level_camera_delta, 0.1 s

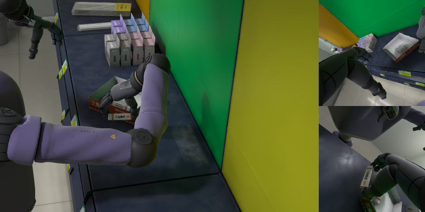R -87 858 1219, -3 98 17, -100 -4 5, 64, tips 16 1 106, 26 80 107, 7 80 107. L -305 690 1295, 0 100 0, -52 0 -85, 83, tips 17 11 104, 26 -92 107, 7 -92 107. Camera 923, 2 56 83, 100 -3 0

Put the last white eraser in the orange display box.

R502476527501517501485t501508501i500493500m500499500 L500500500500500500500
